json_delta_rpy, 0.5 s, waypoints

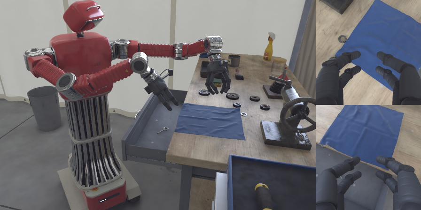R 638 217 254, 26 53 -81, 93 -37 6, 32, tips 18 -24 147, 18 24 147, -18 24 147, -18 -24 146. L 652 490 261, 45 -10 -89, -20 -98 1, 32, tips 18 24 146, 18 -24 146, -18 -24 147, -18 24 146. Camera 1447 -352 744, -76 47 -45, 52 85 1

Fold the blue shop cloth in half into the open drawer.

{"right": {"position": {"x": 47.7, "y": -36.8, "z": 8.3}, "rotation": {"roll": -4.0, "pitch": 5.1, "yaw": -6.1}, "thumb": {"thumb_x": 0.0, "thumb_y": 0.4, "thumb_z": 0.0}, "index": {"index_x": 0.0, "index_y": 0.0, "index_z": -0.1}, "middle": {"middle_x": 0.0, "middle_y": 0.0, "middle_z": -0.1}, "ring": {"ring_x": 0.0, "ring_y": -0.1, "ring_z": -0.1}}, "left": {"position": {"x": -129.0, "y": -96.5, "z": 0.5}, "rotation": {"roll": 2.0, "pitch": 6.9, "yaw": 32.3}, "thumb": {"thumb_x": 0.0, "thumb_y": 0.3, "thumb_z": 0.0}, "index": {"index_x": 0.0, "index_y": -0.2, "index_z": -0.1}, "middle": {"middle_x": 0.0, "middle_y": 0.1, "middle_z": -0.7}, "ring": {"ring_x": 0.0, "ring_y": -0.1, "ring_z": -0.2}}}
